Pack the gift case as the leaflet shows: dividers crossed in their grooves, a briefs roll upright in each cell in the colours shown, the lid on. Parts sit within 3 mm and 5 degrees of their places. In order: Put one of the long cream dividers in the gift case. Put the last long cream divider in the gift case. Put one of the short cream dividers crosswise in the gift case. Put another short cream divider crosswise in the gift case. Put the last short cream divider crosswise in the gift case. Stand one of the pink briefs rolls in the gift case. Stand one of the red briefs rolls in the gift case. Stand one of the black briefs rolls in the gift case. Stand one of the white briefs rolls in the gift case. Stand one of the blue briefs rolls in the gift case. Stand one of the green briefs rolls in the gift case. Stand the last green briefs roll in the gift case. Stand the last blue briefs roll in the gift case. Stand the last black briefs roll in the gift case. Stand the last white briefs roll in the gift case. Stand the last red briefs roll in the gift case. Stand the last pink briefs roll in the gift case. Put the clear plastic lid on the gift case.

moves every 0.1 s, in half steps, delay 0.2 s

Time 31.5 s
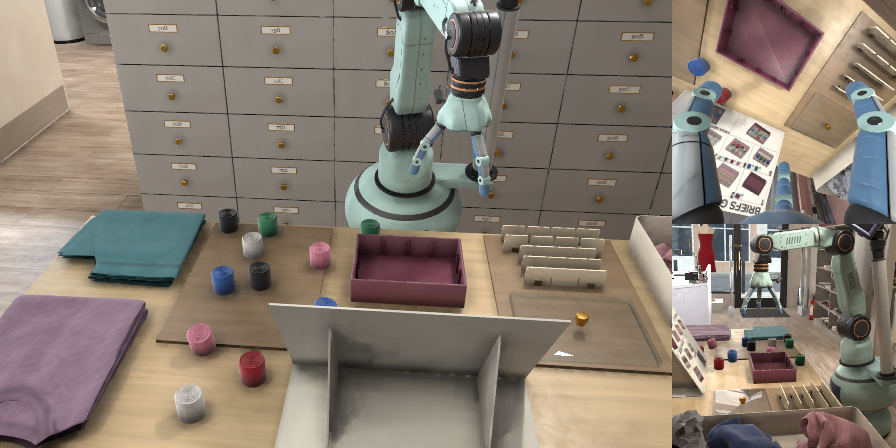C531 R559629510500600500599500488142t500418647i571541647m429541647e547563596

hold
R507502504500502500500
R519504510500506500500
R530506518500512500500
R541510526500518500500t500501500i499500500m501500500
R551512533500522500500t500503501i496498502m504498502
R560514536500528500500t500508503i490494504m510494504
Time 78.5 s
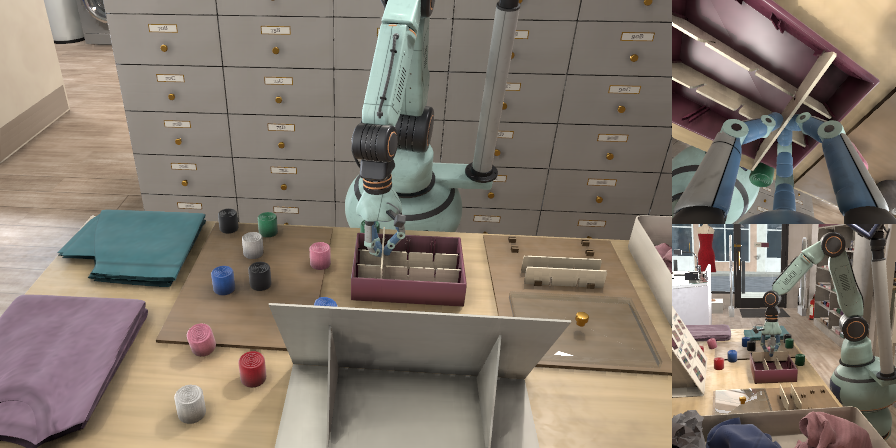C531 R526687530508600497401508510001t500490646i506505645m494505645e542565590

R500510500
R500510500
R499510499
R500510500
R500512500
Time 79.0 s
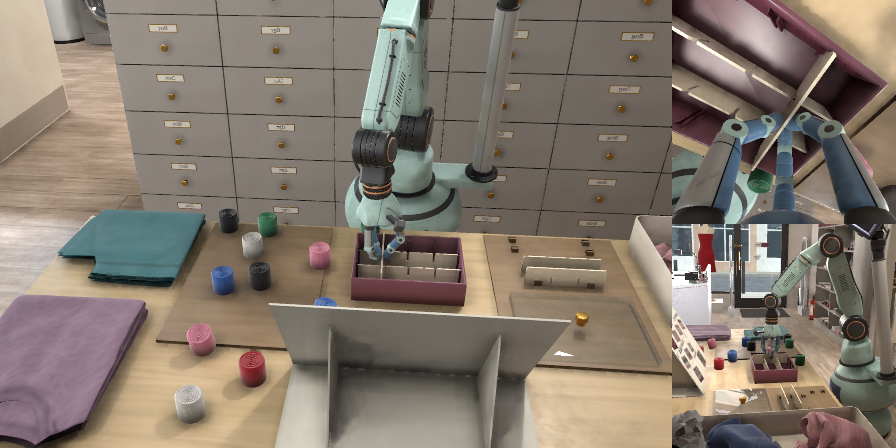C531 R526690530508600497401508510001t500490646i506505645m494505645e541565588

R499512501
R499512501
R500510500
R500500500
R501498501t500507497i495496497m505496497
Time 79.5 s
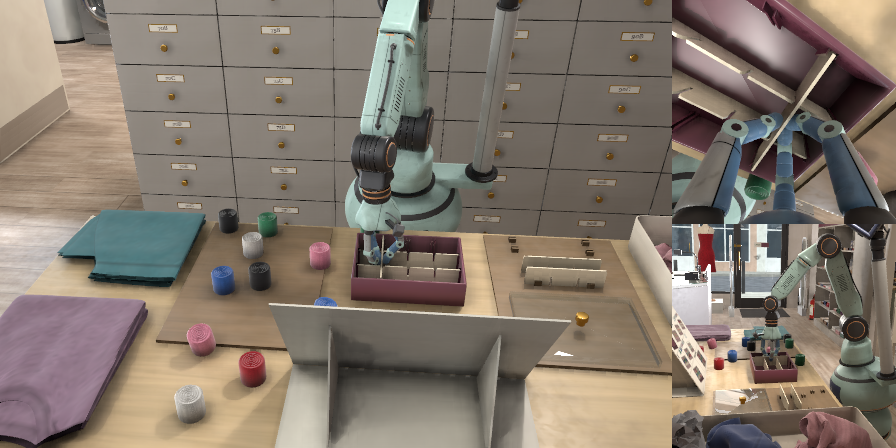C531 R526693530508600497401508510001t500490646i506505645m494505645e540566586

hold
Rm505495496
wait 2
R499498501
R499496501t500503498i498498498m502498498
R499494501t500497499i505501500m495501500
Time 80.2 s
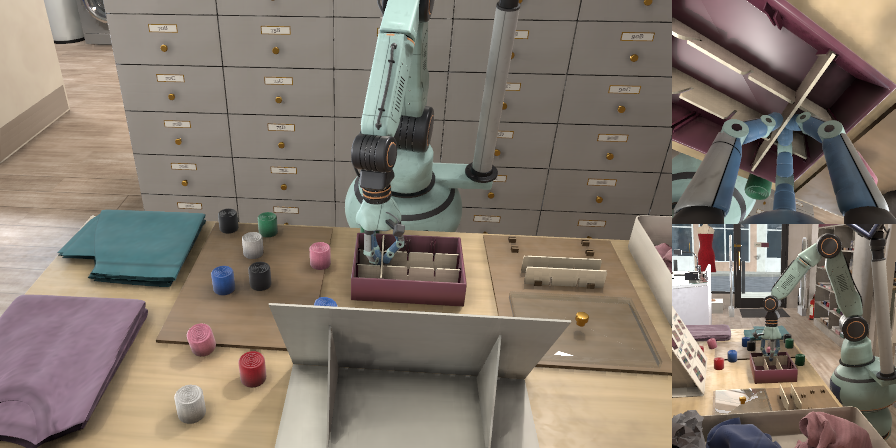C531 R526692530508600497401508510001t500490646i506505645m494505645e541566587

R497490500t500493500i508503502m492503502
R497486500t500490500i511505502m489505502
R500484500
R501480499t500493501i507504501m493504501
R500480500
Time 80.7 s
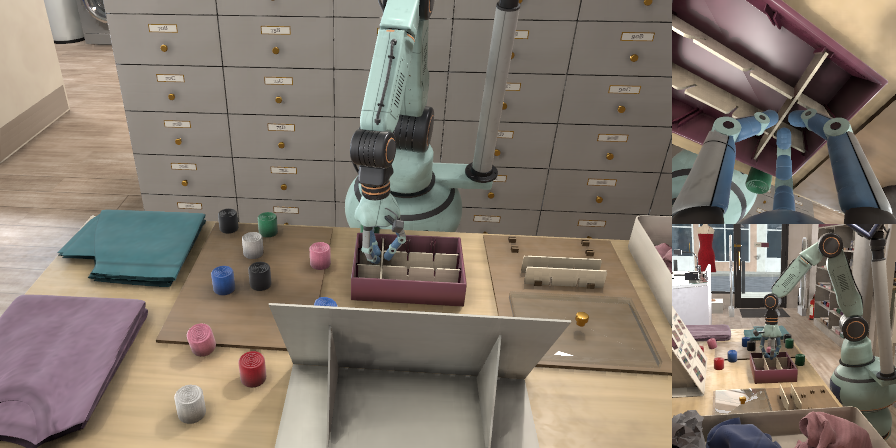C531 R525689530508600497401508510023t500480646i517510646m483510647e541565589

R500488500t500498500
R499496499
hold
R500500500
R501498501
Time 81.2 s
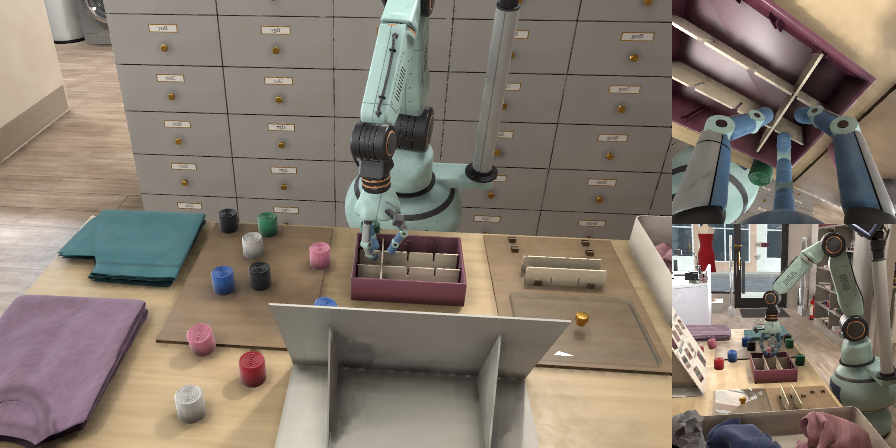C531 R525686530508600497401508510030t500477646i520511647m480511647e542564591

R504490501
R508480500500498500500
R520472497500492500500
R533468498500486500500
R548468499501480501500
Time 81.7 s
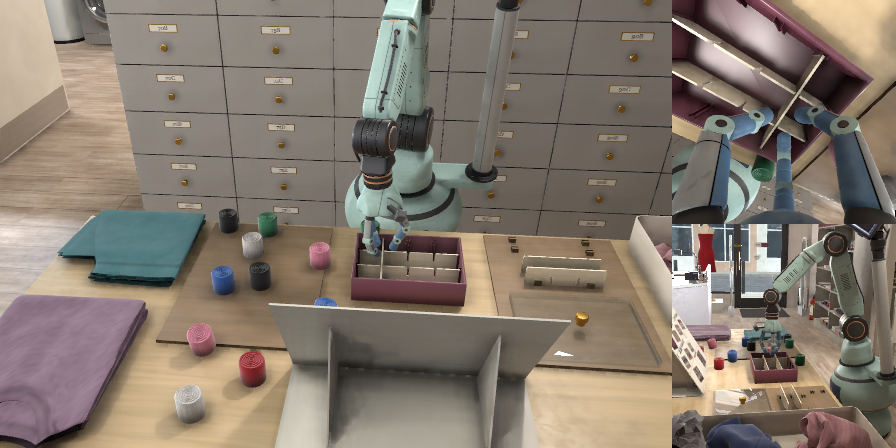C531 R528682530508600497401508507030t500477646i520511647m480511647e543563594

R561470501501476501500
R568474499500472500500
R572480498500468500500
R571484496499466501500
R571486496501466501500
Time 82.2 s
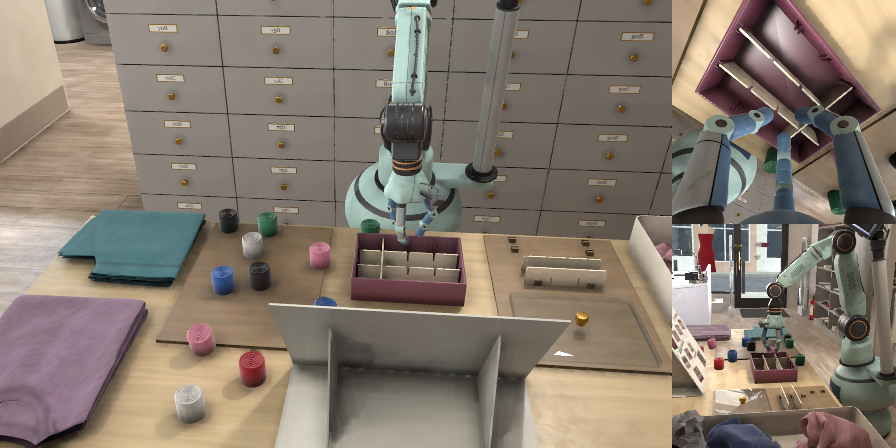C531 R544675530507600499402506483030t500477646i520511647m480511647e546562600

R569488498501466501500
R566492498500466500500
R565494499500464500500
R566494500500466500500
R568496499500466500500
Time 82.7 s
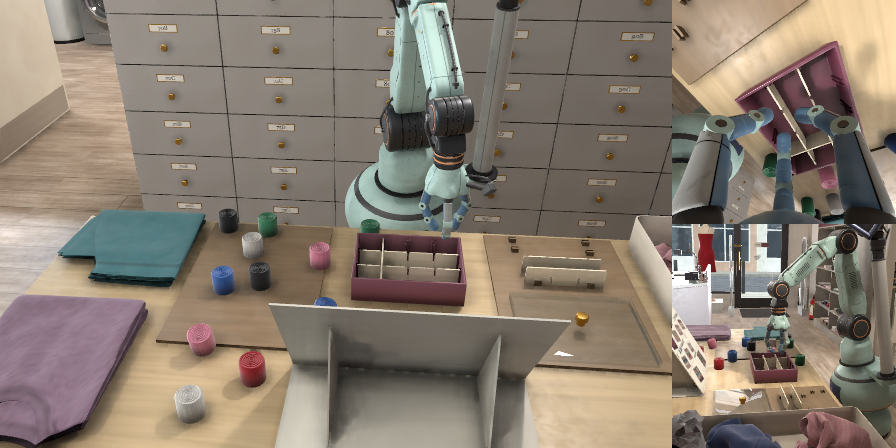C531 R563672529504600501412504452030t500477646i520511647m480511647e546562600

R564498498500466500500
R564498498500464500500
R565500499499464499500
R565500499499466499500
R568500499499466501500
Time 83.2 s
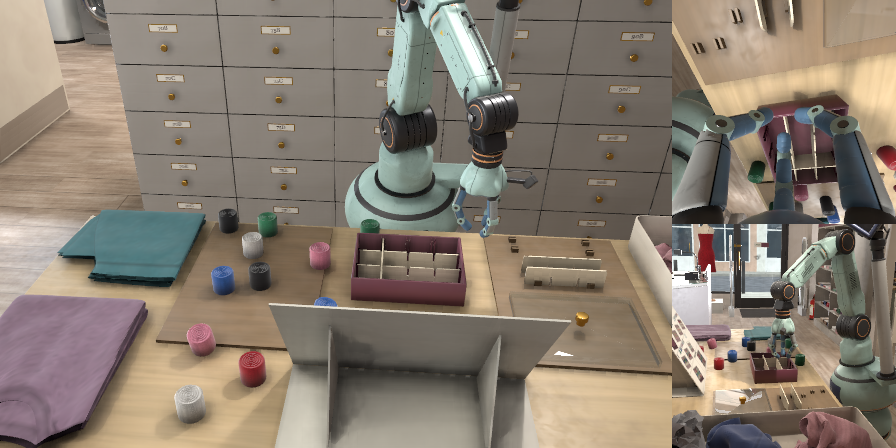C531 R581671529502600502433503426030t500477646i520511647m480511647e549563595

R568500499499466501500
R569502500499466499500
R574502502499466499500
R578502500500466500500
R579506499500466500500
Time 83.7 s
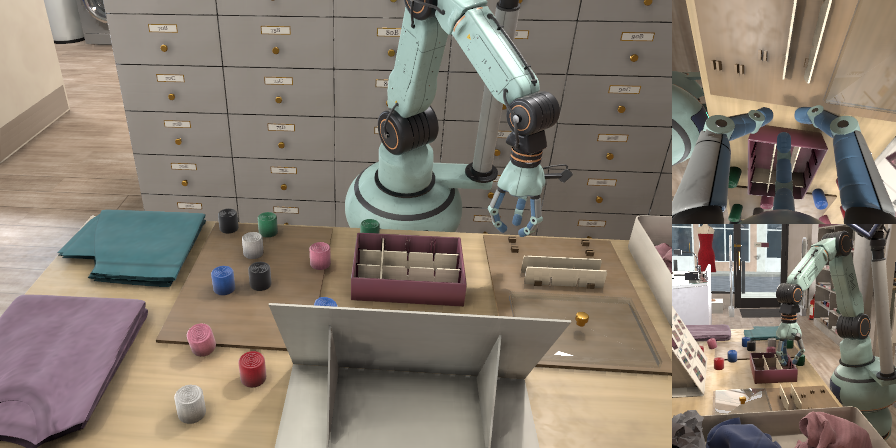C531 R602671529500600501464501407030t500477646i520511647m480511647e555565589

R581510497499468499500
R576518496499472499500
R568526496499478499500
R547540495499486499500
R524552495
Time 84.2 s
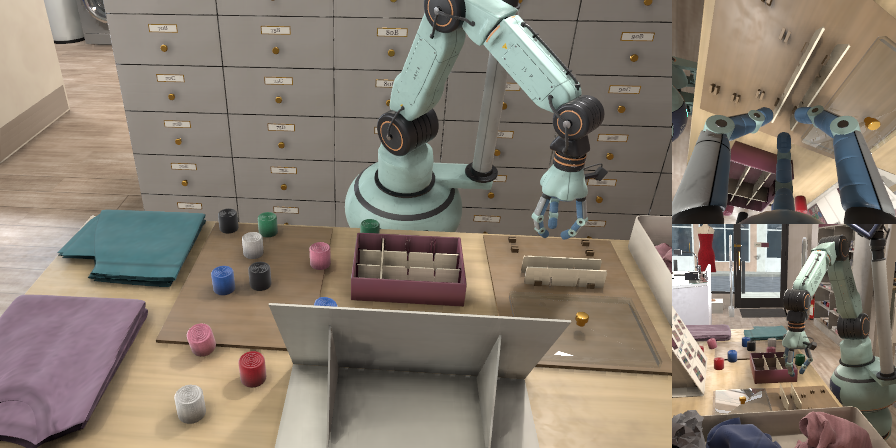C531 R621675528500600500487500401030t500477646i520511647m480511647e567570581

R511552497
R507546498
R503540500
R501534499
R500526497
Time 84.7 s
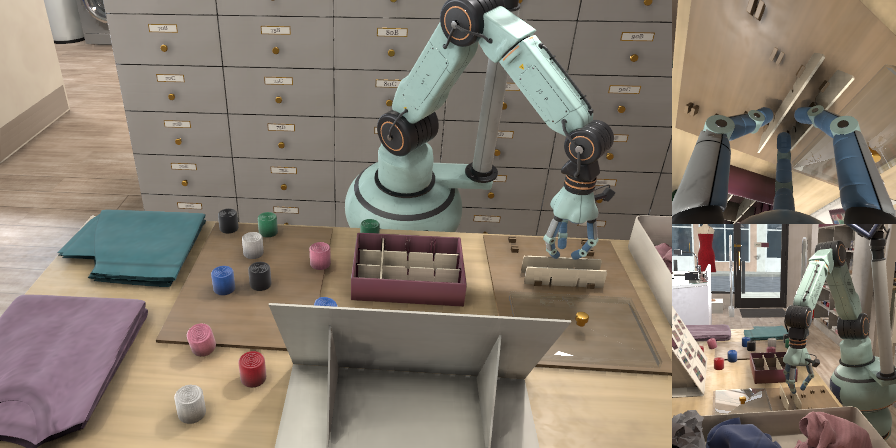C531 R625689527500600500490500401030t500477646i520511647m480511647e573575575

R499520499
R497512500
hold
hold
hold
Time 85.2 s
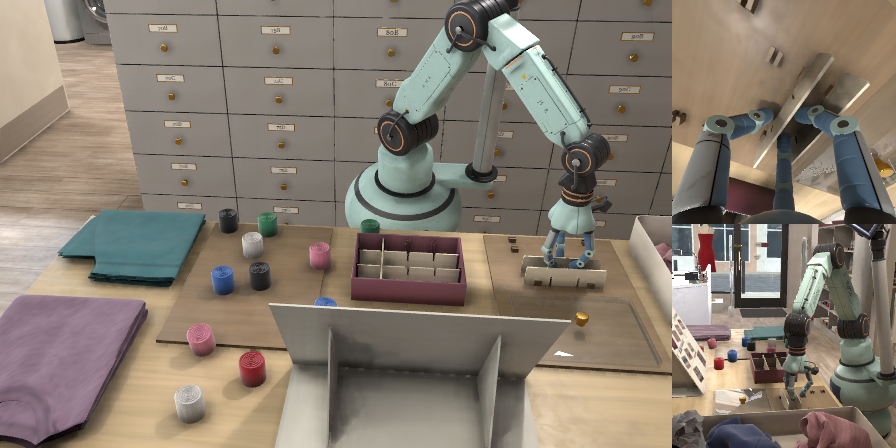C531 R625693527500600500490500401030t500477646i520511647m480511647e574576573

Rt500512500i489494499m511494499
hold
Rt500507500i494497499m506497499
Rt500504498i494496497m506496497
Rt500502500i498499500m502499500
Rt500504498i496497498m504497498
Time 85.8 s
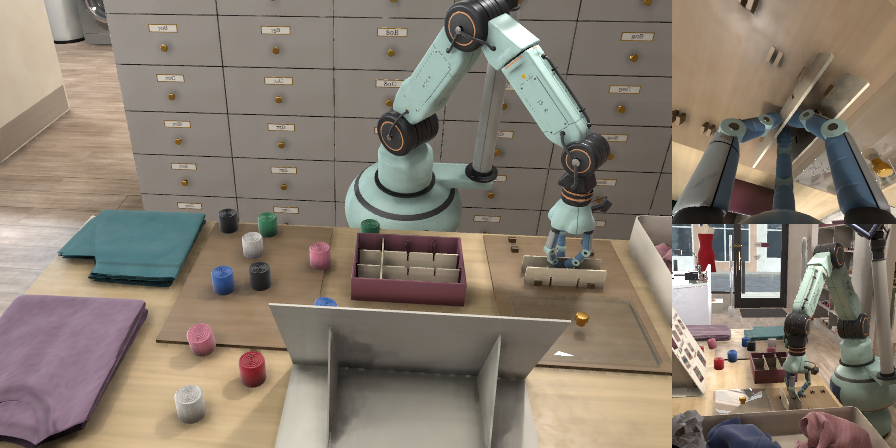C531 R625693527500600500490500401007t500488646i510506645m490506645e574576573

Rt500507497i492495496m508495496
Rt500510495i489493493m512493493
hold
Rm509494495
Rm508494495
hold
